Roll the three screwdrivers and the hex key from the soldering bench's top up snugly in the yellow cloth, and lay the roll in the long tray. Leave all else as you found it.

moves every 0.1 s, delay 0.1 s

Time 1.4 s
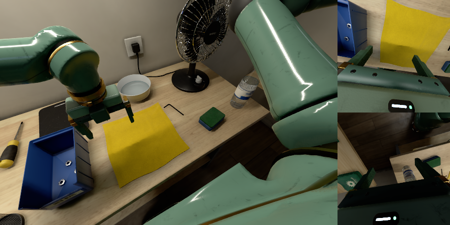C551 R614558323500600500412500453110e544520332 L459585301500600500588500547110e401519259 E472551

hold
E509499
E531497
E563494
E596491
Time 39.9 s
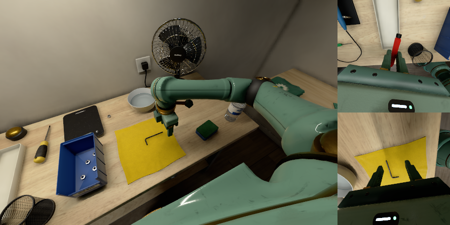C550 R500621327500600500539500408060e573568326 L364603260500600500599500513015e369548189 E475550

R512492506 L539500530500512499500
R512493505500502500497 L539499530500512499500
R512493505 L539498531500512500500
R512493506500502499500 L540499530500512500500
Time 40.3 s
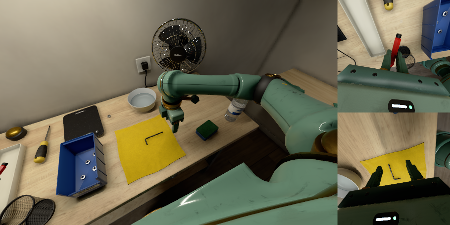C550 R505618330500600500537500407062e578565326 L381603274500600500600500494015e369556205 E475550

R512494505500502499500 L540500528501512500500
R512494505500502500500 L539500527501512500500
R512493506500502500500 L539500527500511499500
R513494506500502500504 L540500527500512499500
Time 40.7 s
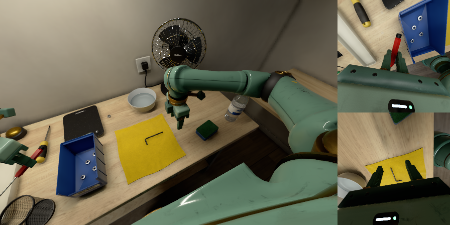C550 R510615332501600500534500406062e583562325 L399603286500600500597500476015e372560223 E475550

R512495505500502500500 L542501526501512500500
R512495505500502500500 L543501524501513500500
R511494504500502500500 L544502523500514500500e521508539
R512495505500502500500 L545502524500514500500
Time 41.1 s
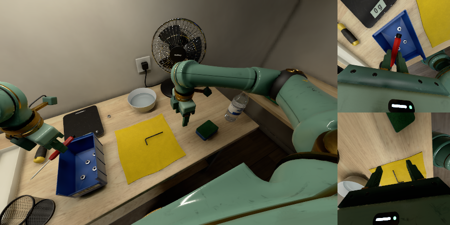C550 R516612335501600500531500405066e588560323 L417604298500600500591500458015e380563241 E475550

R513495506499502500500 L546503525501514500500
R513495505499502500500 L546505524501515500500e531510535
R512494504500502500503 L544508522501515499500
R512494504 L543510522501514499500
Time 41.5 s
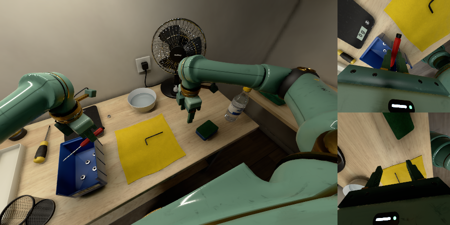C550 R521610337500600499528499404066e592558321 L438606308500600499579500438015e393566256 E475550

R512495505500502499496 L543512522501514500500e538513526
R512495505 L542512520501514500500
R513495505500502500500 L540512518501514500500
R512495505500503500500 L539513518501514499500e541513516
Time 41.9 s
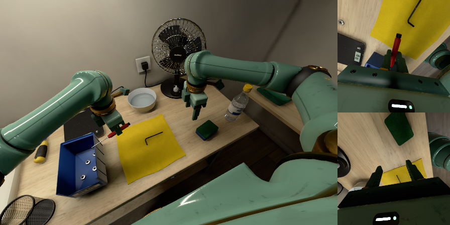C550 R527608340501600499526499403065e596556320 L456611318500600499564500423015e410571267 E475550

R512495506500504500500 L539515519501514499500
R512495506500504500500 L538521518501511500500
R512496505500503500500 L535526515501508500500
R511498504501503500500 L528527512501506500500
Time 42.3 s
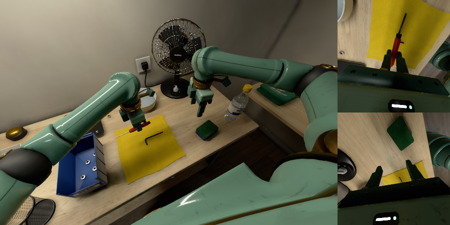C550 R532606342501600499520499402065e600554318 L474619326500600499548499412015e430576272 E475550

R509498503 L521525511501504500500
R507498503500502500500 L515521509501503499500
R505499502 L510517507501502499500
R503500501 L504510503
